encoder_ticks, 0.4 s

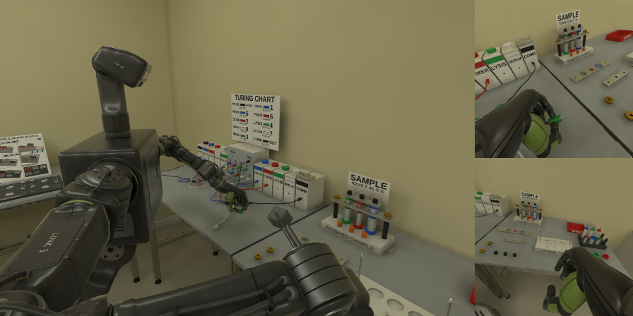R joints 73 90 -71 102 118 -55 -3, 426 -373 1068, -11 42 -90, 97 26 0, 17, tips 17 24 107, 17 69 107, 6 43 74, -10 40 66, -21 39 60. L joints 17 77 -46 137 25 -53 99, 380 234 924, 12 -43 -90, -95 -32 3, 1, tips 17 -34 106, 18 -56 108, 7 -44 63, -10 -41 57, -21 -41 52. Torso joints 471. Base. Camera 236 -713 1445, 14 95 -28, 99 -15 -1
2873,3075,1240,3211,3390,1417,2017,17,17,24,107,17,69,107,6,43,74,-10,40,66,-21,39,60,2244,2927,1526,3606,2328,1445,3180,1,17,-34,106,18,-56,108,7,-44,63,-10,-41,57,-21,-41,52,471,0,0,2048

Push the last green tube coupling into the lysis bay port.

2873,3075,1240,3211,3390,1417,2018,17,17,24,107,16,69,107,6,44,73,-10,40,66,-21,39,59,2301,2882,1559,3581,2368,1242,3333,0,20,-51,97,22,-41,98,7,-45,62,-11,-42,56,-21,-41,51,471,0,0,2048
